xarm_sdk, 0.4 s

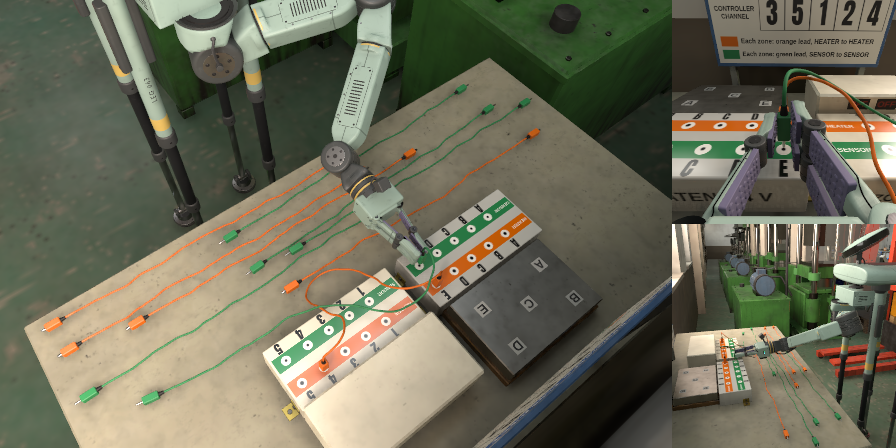R 821 81 103, 99 0 -11, 0 -100 0, 13. Base. Camera 1114 -344 1009, -41 32 -86, 60 80 1
arm.set_servo_cartesian([821.2, 80.7, 102.6, 179.1, -83.7, 1.0])
arm.set_gripper_position(93)
base.move(0.0, 0.0, 0.0)

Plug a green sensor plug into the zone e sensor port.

arm.set_servo_cartesian([820.9, 80.6, 95.4, 179.1, -83.7, 1.0])
arm.set_gripper_position(2)
